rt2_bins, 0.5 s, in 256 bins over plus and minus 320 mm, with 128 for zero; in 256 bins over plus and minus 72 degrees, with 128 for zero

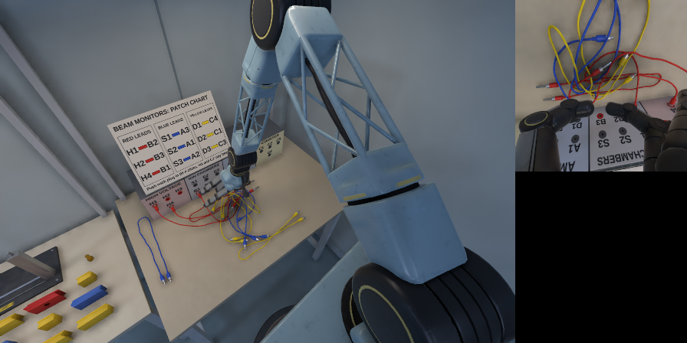R 702 -91 119, 29 7 -96, 20 97 13, 17, tips 0 -23 158, 30 125 157, 0 17 160, -30 123 159. Camera 142 217 952, 51 -42 -75, -64 -77 0

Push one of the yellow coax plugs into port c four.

0 139 129 105 121 134 139 246 128 129 129 128 129 127 128 130 129 128 128 128
